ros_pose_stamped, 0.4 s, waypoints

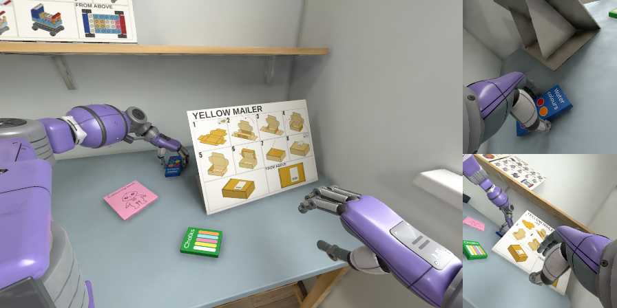R 408 78 142, 22 60 -77, 26 72 64, 48, tips 15 16 124, 21 78 125, 4 78 125, -13 79 121. L 386 604 14, 0 0 -100, -83 56 0, 58, tips 15 -11 125, 21 -82 125, 4 -86 125, -12 -86 122. Base. Head 46 31. Camera 190 64 387, 60 61 -52, 72 -70 0
right_pose: {position: {x: 0.4076, y: 0.0783, z: 0.1420}, orientation: {x: 0.161, y: 0.926, z: 0.335, w: 0.060}}
right_gripper: {position: 0.0477}
right_thumb: {thumb_x: 0.0150, thumb_y: 0.0155, thumb_z: 0.1244}
right_index: {index_x: 0.0208, index_y: 0.0780, index_z: 0.1253}
right_middle: {middle_x: 0.0041, middle_y: 0.0785, middle_z: 0.1251}
right_ring: {ring_x: -0.0126, ring_y: 0.0790, ring_z: 0.1215}
left_pose: {position: {x: 0.3860, y: 0.6043, z: 0.0145}, orientation: {x: -0.471, y: 0.882, z: 0.001, w: 0.000}}
left_gripper: {position: 0.0577}
left_thumb: {thumb_x: 0.0149, thumb_y: -0.0113, thumb_z: 0.1247}
left_index: {index_x: 0.0207, index_y: -0.0820, index_z: 0.1253}
left_middle: {middle_x: 0.0042, middle_y: -0.0859, middle_z: 0.1250}
left_ring: {ring_x: -0.0123, ring_y: -0.0862, ring_z: 0.1217}
base: {forward: 0.0000, left: 0.0000, turn_left: 0.000}
head: {pan: 0.799, tilt: 0.549}

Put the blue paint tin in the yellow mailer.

right_pose: {position: {x: 0.4080, y: 0.0784, z: 0.1423}, orientation: {x: 0.161, y: 0.927, z: 0.335, w: 0.060}}
right_gripper: {position: 0.0476}
right_thumb: {thumb_x: 0.0151, thumb_y: 0.0164, thumb_z: 0.1244}
right_index: {index_x: 0.0208, index_y: 0.0789, index_z: 0.1258}
right_middle: {middle_x: 0.0041, middle_y: 0.0778, middle_z: 0.1251}
right_ring: {ring_x: -0.0126, ring_y: 0.0783, ring_z: 0.1215}
left_pose: {position: {x: 0.3860, y: 0.6044, z: 0.0115}, orientation: {x: -0.471, y: 0.882, z: 0.001, w: 0.000}}
left_gripper: {position: 0.0363}
left_thumb: {thumb_x: 0.0161, thumb_y: -0.0251, thumb_z: 0.1235}
left_index: {index_x: 0.0208, index_y: -0.0700, index_z: 0.1244}
left_middle: {middle_x: 0.0042, middle_y: -0.0772, middle_z: 0.1250}
left_ring: {ring_x: -0.0122, ring_y: -0.0751, ring_z: 0.1217}
base: {forward: 0.0002, left: 0.0001, turn_left: 0.000}
